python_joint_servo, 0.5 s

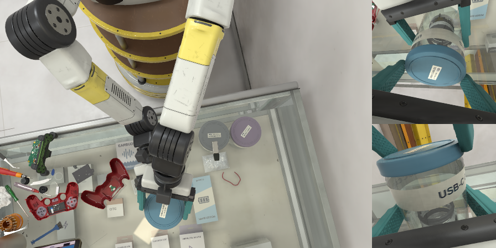R joints 11 54 20 104 1 -55 154, 850 -75 66, 98 10 -18, 10 -99 0, 101. L joints -9 47 16 66 -27 37 9, 842 -75 156, 54 -23 -81, 38 92 0, 104. Camera 767 5 974, -16 2 -99, 19 98 -1
right.servo_j([0.184, 0.942, 0.354, 1.808, 0.015, -0.956, 2.683])
right.gripper.move(0.101)
left.servo_j([-0.161, 0.824, 0.283, 1.155, -0.473, 0.637, 0.157])
left.gripper.move(0.104)

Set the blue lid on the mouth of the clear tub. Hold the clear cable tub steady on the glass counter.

right.servo_j([0.185, 0.942, 0.355, 1.809, 0.009, -0.955, 2.685])
right.gripper.move(0.080)
left.servo_j([0.077, 1.011, 0.689, 0.891, -0.361, 0.930, -0.646])
left.gripper.move(0.080)
